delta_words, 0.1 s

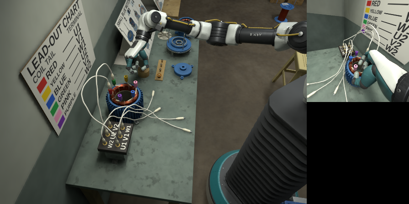R -62 698 748, 19 87 -46, -79 -14 -59, 13, tips 18 27 107, 17 67 108, 7 43 74, -10 40 66, -21 39 59. Base. Camera 911, 0 77 64, 100 0 0

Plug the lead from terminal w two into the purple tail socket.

R right 20 down 2 near 10 tipaway 3 ccw 9 tipleft 1t500499500i500501500m500500499r500500500l500500500 B500500500
